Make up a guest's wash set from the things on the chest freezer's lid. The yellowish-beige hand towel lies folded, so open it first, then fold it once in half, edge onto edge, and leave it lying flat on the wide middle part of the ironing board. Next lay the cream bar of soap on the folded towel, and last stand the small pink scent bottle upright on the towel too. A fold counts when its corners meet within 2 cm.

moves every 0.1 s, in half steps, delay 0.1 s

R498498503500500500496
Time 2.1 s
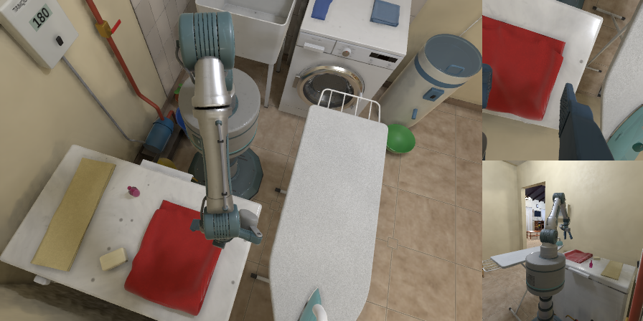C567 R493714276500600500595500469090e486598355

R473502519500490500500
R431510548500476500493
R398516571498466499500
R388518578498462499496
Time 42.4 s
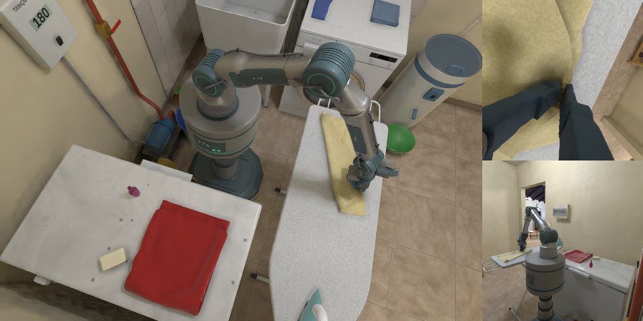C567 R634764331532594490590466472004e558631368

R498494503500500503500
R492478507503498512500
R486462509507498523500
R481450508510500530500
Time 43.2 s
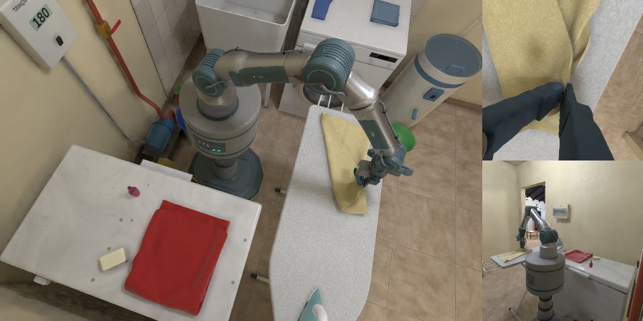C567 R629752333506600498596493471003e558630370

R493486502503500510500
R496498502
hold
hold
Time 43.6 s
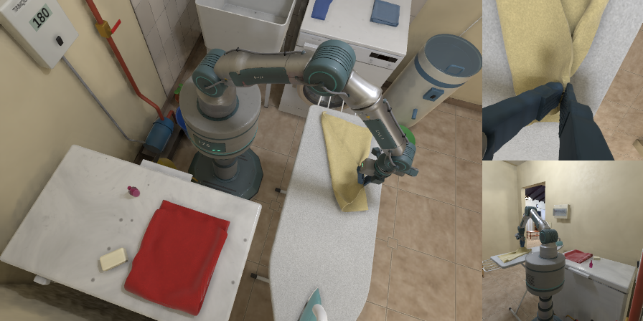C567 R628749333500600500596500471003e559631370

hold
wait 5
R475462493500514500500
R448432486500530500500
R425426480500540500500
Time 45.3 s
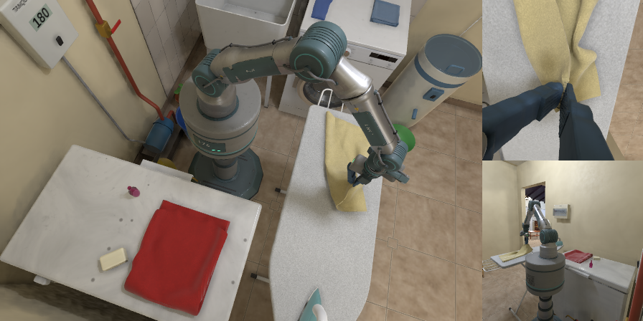C567 R613738329500600500584501446002e548618369

R497496500
hold
hold
hold
R477500500498480499500
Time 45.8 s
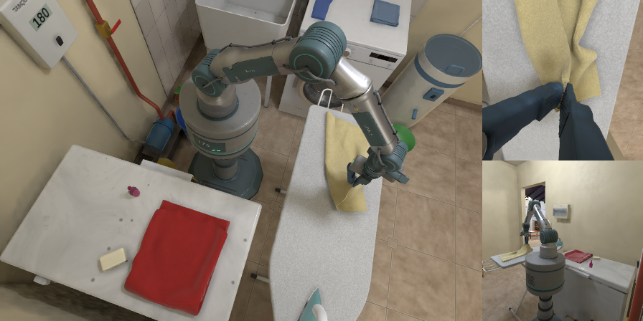C567 R613738328500600500584501446002e547618369

R456502499498458499500
R441502498498446499500
R443500499500446500500
R441502498502444501500
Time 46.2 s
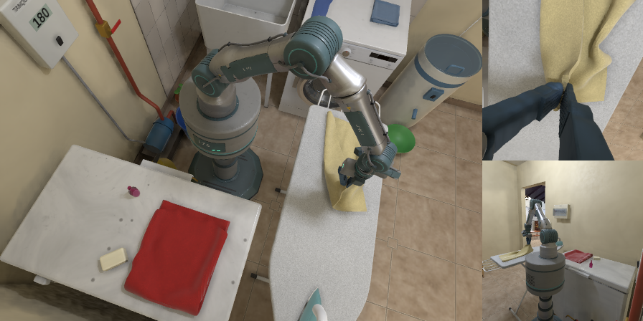C567 R606738328501600499594499467002e544614369

R437506497502444501500
R425514496500446500500
R414522495500448500500
R408538493499452502500
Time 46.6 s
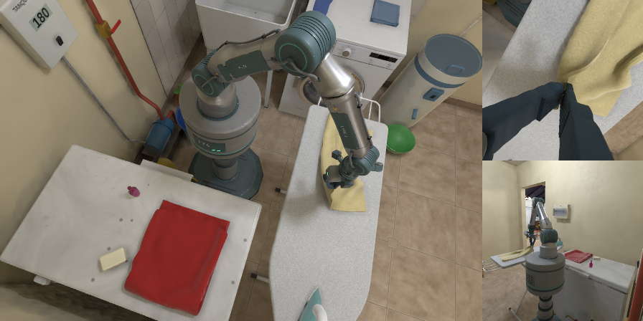C567 R591741326501600500600499509002e538610368

R410552492499456502500
R424562495499464502500
R438562498500472500500
R454560501499478502500
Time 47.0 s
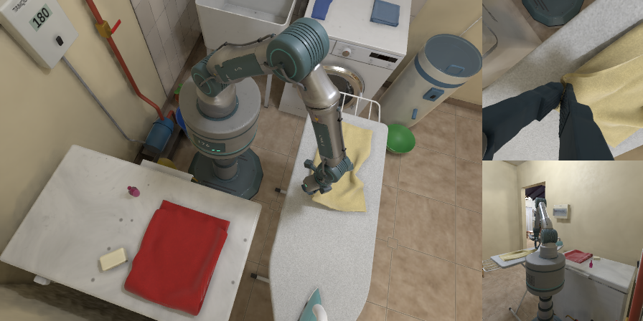C567 R575752324501600500593499536002e534610363

R464554501499484502500
R480532500499490502500
R489512502
hold
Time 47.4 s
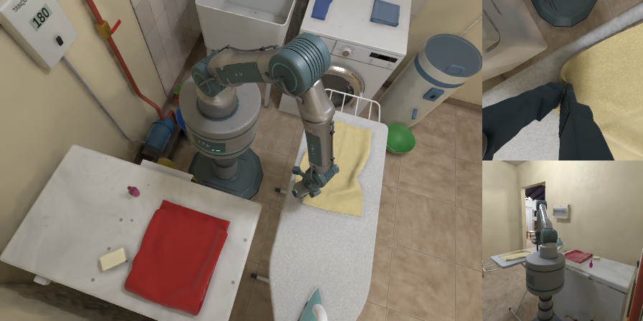C567 R569762323500600500589500545002e535615357

hold
hold
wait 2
R502498501
hold
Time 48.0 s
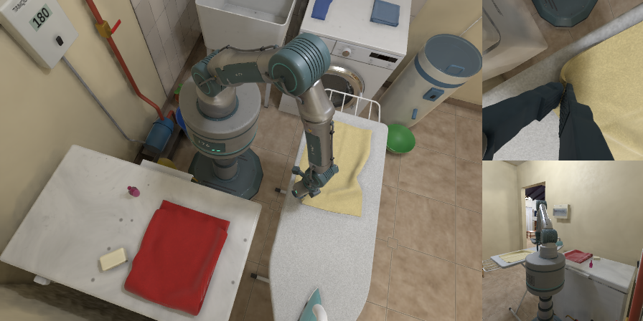C567 R569762323500600500589500545002e535615357

hold
hold
R498496503500500500540
R498496503500500500540
R499496502500500500540
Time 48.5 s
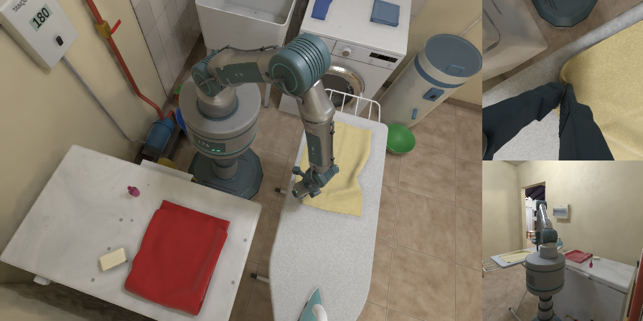C567 R569762323500600500589500545002e535615357

R499498502500500500537
hold
hold
R500490503498498499503
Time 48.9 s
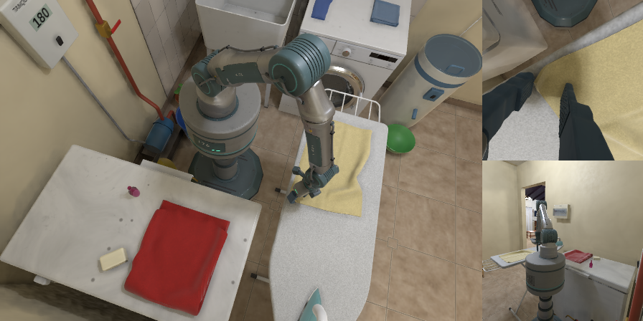C567 R569762323500600500589500545043e535615357

R505456506498496499500
R515418514500492500509
R546406532500480500500
R575418550500466500508
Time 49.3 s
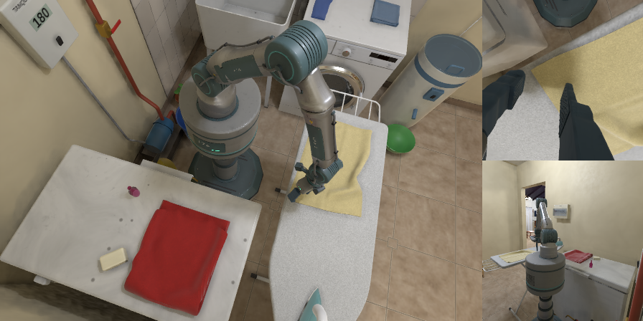C567 R571751325500600500587500549055e532610361

R595430560500458500500
R600432561501456498508
R597432561503456500500
R596432563503456500508
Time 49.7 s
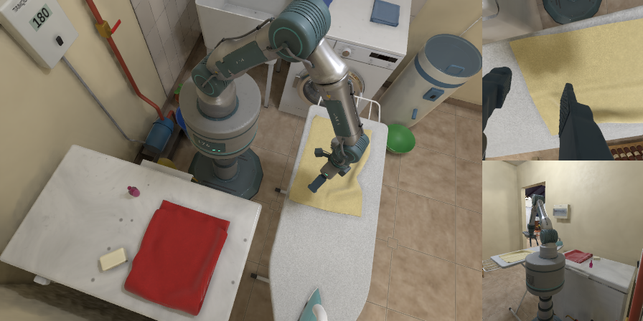C567 R590737336500600499570500571071e534605373

R597432564500456500500
R598432562500456500509
R598432562501456498500
R589438558501460498500
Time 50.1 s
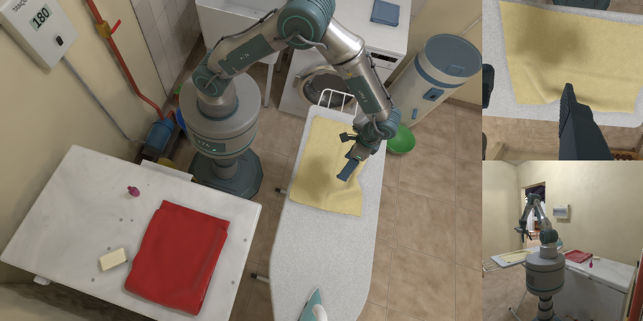C567 R609724349500600499545501589088e538604382

R558458539501474498500
hold
hold
hold
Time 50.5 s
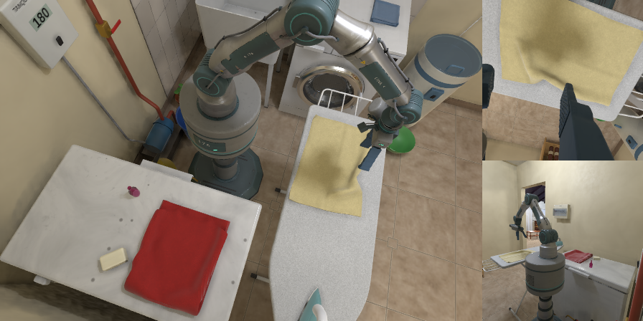C567 R619717356500600500531500595088e542606386

hold
hold
R505516471500536500495
R510536437500572500491
R511550416500592500500
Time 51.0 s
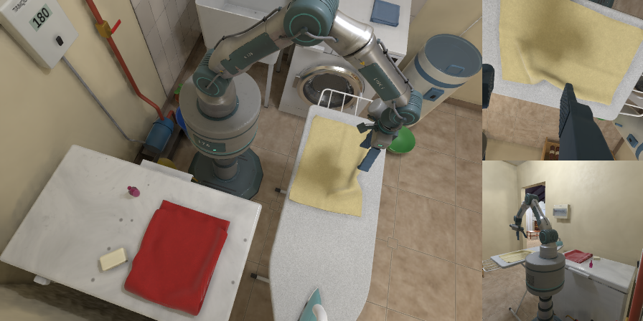C567 R619718354500600500538500593088e543606385

R510548414500592500494
R510544417498592499500
R509542419498592499496
R511544420498592499500
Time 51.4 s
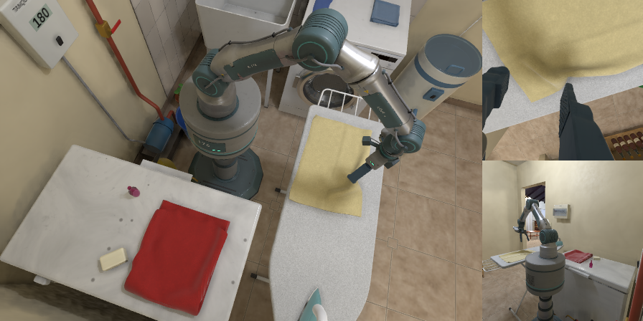C567 R622728337500600501586500551074e549616375

R510544417498592499495
R512546418497592500500
R512544418497592500496
R512544418498592499500
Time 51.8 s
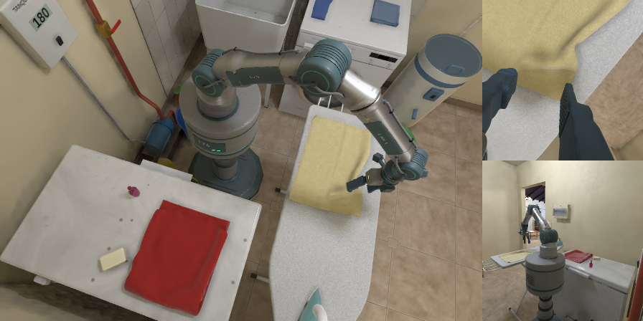C567 R625736322500600501600500497065e554629365

R509544419498594499495
R509544419498594499500
R510542424497586500500
R506526452497556500500
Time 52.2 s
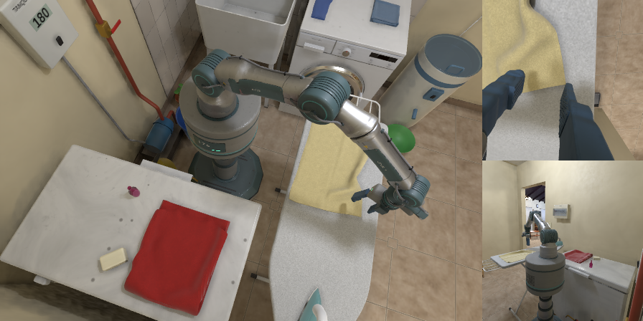C567 R628747303500600501572501431056e557645354

hold
R500494503
hold
hold
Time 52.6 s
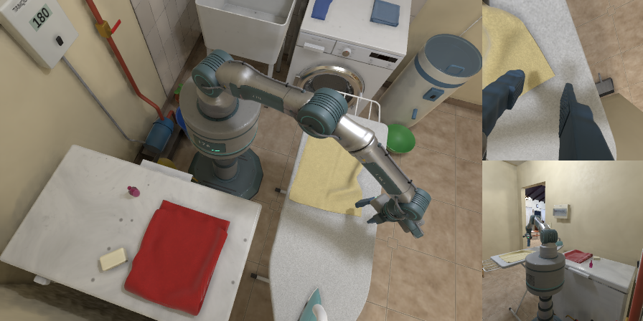C567 R629750297499600501553501415056e558653351

R497540518495498496489
R493576530494496495488
R491580531495496496500
R495550514497498498500
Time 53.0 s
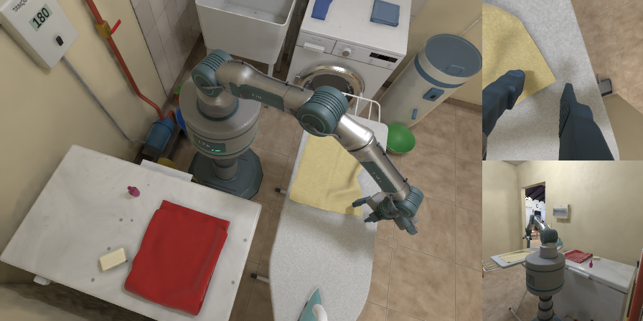C567 R628758299501600498554498416052e559652352

R498524503
R496510505498500499489
R493504512
R487504520497500498488
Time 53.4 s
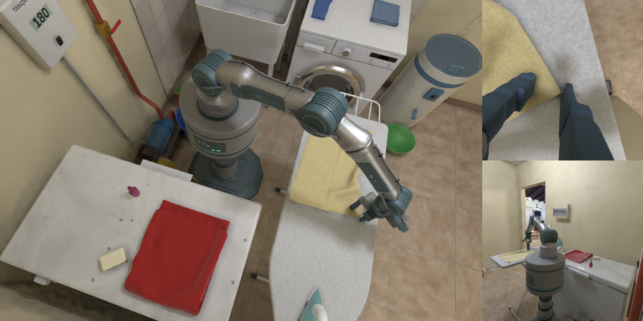C567 R628765300502600497555496416041e560654352

R481504528492500497500
R479504534489500494488
R478504536488500493500
R480504533486502492500
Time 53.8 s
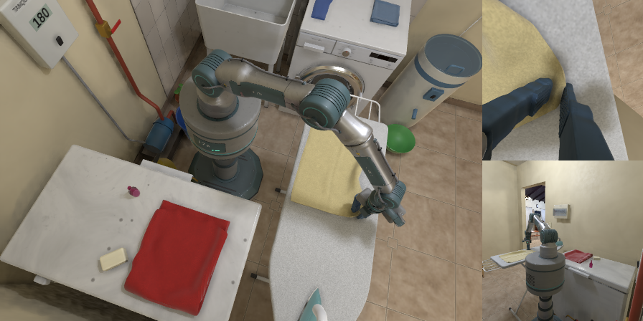C567 R626765304505600492555490417010e559647355

R485504524492502494490
R491504516498500499500
hold
hold
